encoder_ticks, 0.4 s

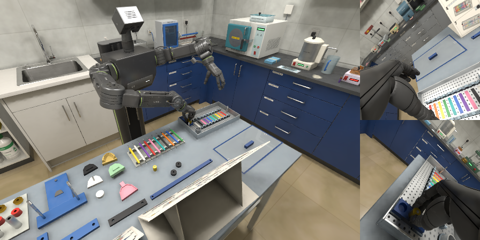R joints 96 23 -110 100 94 -33 -2, 473 61 35, -1 4 -100, 24 97 4, 10, tips 13 26 105, 19 48 106, 5 48 105, -9 36 47, -18 35 43. L joints 109 51 -90 110 74 -81 61, 539 181 228, 0 0 -100, -100 0 0, 81, tips 13 10 103, 18 -89 104, 3 -90 105, -11 -90 102, -24 -88 86. Torso joints 679. Base. Camera 1005 -582 647, -55 59 -60, 73 68 0
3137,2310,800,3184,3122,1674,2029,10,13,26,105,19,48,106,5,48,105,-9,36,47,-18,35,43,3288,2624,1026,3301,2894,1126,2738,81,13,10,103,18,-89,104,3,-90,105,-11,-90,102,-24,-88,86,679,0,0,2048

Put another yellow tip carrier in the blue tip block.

3140,2307,786,3183,3124,1688,2028,0,15,43,99,17,36,101,5,43,103,-9,35,47,-18,35,43,3287,2625,1025,3301,2893,1127,2739,81,13,10,103,18,-89,104,3,-90,105,-11,-90,102,-24,-88,86,680,0,0,2048
